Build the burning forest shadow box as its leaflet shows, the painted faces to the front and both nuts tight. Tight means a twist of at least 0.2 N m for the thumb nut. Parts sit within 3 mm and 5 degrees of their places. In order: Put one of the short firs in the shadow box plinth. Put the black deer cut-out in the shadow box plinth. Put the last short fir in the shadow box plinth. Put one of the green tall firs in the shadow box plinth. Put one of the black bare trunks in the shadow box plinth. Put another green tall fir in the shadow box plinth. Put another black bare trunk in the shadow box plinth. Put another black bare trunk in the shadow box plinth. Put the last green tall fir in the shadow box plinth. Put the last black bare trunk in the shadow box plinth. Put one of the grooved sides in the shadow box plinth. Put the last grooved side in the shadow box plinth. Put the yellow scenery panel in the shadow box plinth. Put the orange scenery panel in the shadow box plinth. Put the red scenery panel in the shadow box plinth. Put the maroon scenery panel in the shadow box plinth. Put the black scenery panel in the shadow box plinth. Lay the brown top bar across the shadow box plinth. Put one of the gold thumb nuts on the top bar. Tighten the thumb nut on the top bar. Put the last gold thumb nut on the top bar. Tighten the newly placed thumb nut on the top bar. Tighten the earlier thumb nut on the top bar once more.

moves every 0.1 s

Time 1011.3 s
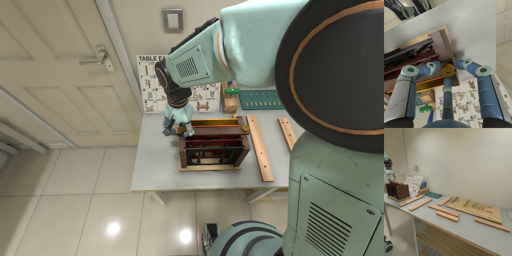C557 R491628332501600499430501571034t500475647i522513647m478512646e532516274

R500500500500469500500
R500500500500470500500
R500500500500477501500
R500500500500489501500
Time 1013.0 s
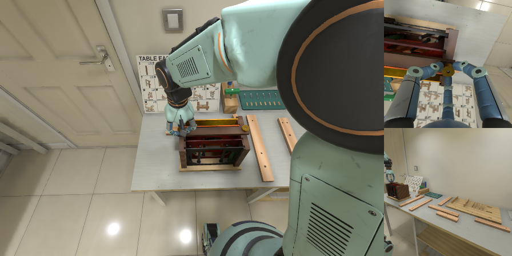C557 R491628332500600499406500534023t500481647i517510648m482510647e532516273

Rt500506496i491495494m509495495
hold
Ri491495496
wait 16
R500499500500509499500
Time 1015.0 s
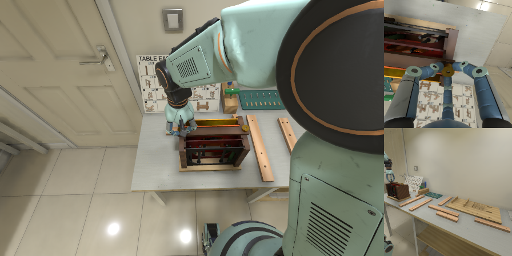C557 R491628331500600499406500534021t500482646i516509647m483509646e532516273

R500499500500525499500
R500500500500536500500
R500500500500539500500
R500499500500540499500
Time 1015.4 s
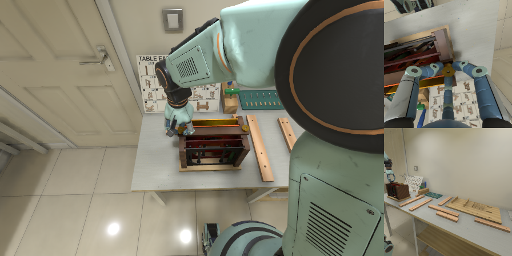C557 R491628332501600499431501572021t500481646i517508647m484510646e532516274

R500499500500540499500t500504499i492499497m503496498
R500500500500540500500m502495498
R501500500500539500500t500505499i490502497m503493498
R501500500500540499500t500505498i489502497m504491497
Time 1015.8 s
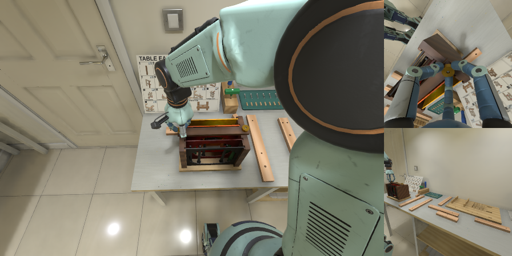C557 R491628332501600499476502597021t500482646i517506646m484511646e532516274

R500500500500485500500
Ri488503496
Ri490501497
Ri492499497m508496497
